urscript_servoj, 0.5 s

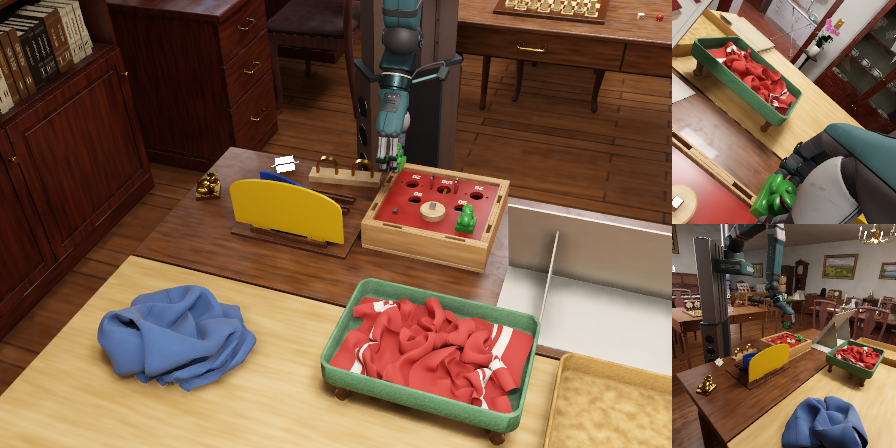R joints 39 63 120 -40 5, 422 -271 195, 3 4 -100, 73 -68 0, 34, tips 14 21 124, 21 70 125, 4 70 125. Torso joints 936. Base. Camera 1498 -762 972, -74 25 -62, 35 94 -5
servoj([0.6824, 1.1064, 2.0919, -0.7045, 0.0829])
rq_move(164)
set_thumb([0.014, 0.021, 0.124])
set_index([0.021, 0.070, 0.125])
set_middle([0.004, 0.070, 0.125])
set_torso([0.936])
set_base([0.000, 0.000, 0.0000])

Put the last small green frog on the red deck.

servoj([0.6774, 1.2953, 1.9551, -0.7569, 0.0800])
rq_move(204)
set_thumb([0.017, 0.046, 0.117])
set_index([0.020, 0.053, 0.120])
set_middle([0.004, 0.061, 0.122])
set_base([0.000, 0.000, 0.0005])
